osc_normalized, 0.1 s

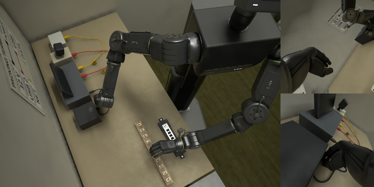R 13 -567 47, 16 -12 -98, -95 -30 -12, 6, tips 11 29 104, 20 47 106, 5 48 105, -9 36 47, -18 35 42. L 332 -310 146, 17 -73 -66, 12 68 -73, 9, tips 13 -28 105, 18 -50 106, 3 -50 106, -10 -51 102, -23 -52 92. Base. Camera 501 -409 1198, -41 7 -91, 16 99 1

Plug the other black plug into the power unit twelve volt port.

[0.003, -0.005, 0.000, 0.000, 0.000, 0.000, 1.00, 0.000, 0.000, 0.000, 0.000, 0.000, 0.000, 0.000, 0.000, 0.000, 0.000, 0.000, 0.000, 0.000, 0.000, 0.000, 0.000, 0.000, 0.000, 0.000, 0.000, 0.000, 0.78, 0.000, 0.000, 0.000, 0.000, 0.000, 0.000, 0.000, 0.000, 0.000, 0.000, 0.000, 0.000, 0.000, 0.000, 0.000, 0.000, 0.000, 0.000]
